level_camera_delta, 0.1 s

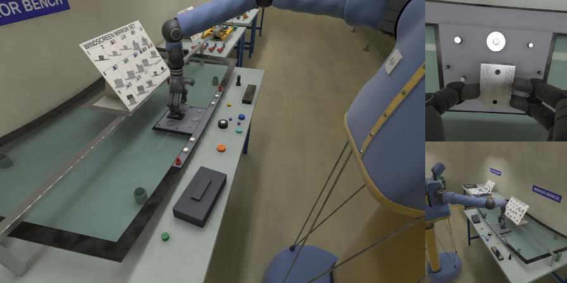R -162 604 1009, 0 100 -1, -27 -1 -96, 43, tips 0 -34 159, 15 32 160, -15 31 160. Base. Camera 701, 0 63 78, 100 0 0

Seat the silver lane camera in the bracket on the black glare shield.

R472503513501501501485t500511496i500491497m500492498 B500500500
